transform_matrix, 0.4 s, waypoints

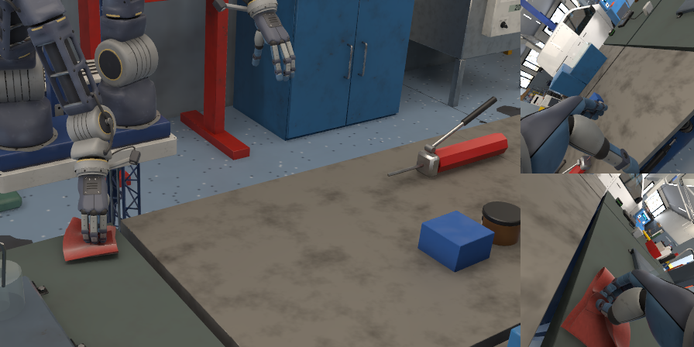R 648 -133 914, 3 -1 -100, 90 -42 4, 0, tips 14 36 101, 17 48 104, 4 49 104, -10 48 102. L 578 293 1167, 0 0 -100, -100 0 0, 81, tips 13 10 103, 18 -89 104, 3 -89 105, -11 -90 102. Camera 1868 -621 1720, -73 51 -45, 55 83 5
right matrix: 0.424 0.905 0.033 0.648 0.905 -0.424 -0.013 -0.133 0.002 0.036 -0.999 0.914; gripper: 0.000; thumb: 0.014 0.036 0.101; index: 0.017 0.048 0.104; middle: 0.004 0.049 0.104; ring: -0.010 0.048 0.102
left matrix: 0.000 -1.000 -0.002 0.578 -1.000 0.000 0.000 0.293 0.000 0.002 -1.000 1.167; gripper: 0.081; thumb: 0.013 0.010 0.103; index: 0.018 -0.089 0.104; middle: 0.003 -0.089 0.105; ring: -0.011 -0.090 0.102

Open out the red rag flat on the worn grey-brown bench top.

right matrix: 0.424 0.905 0.027 0.647 0.906 -0.424 -0.012 -0.132 0.001 0.029 -1.000 0.916; thumb: 0.015 0.044 0.098; index: 0.017 0.042 0.102; middle: 0.004 0.047 0.103; ring: -0.010 0.046 0.102
left matrix: 0.000 -1.000 -0.001 0.578 -1.000 0.000 0.000 0.293 0.000 0.001 -1.000 1.167
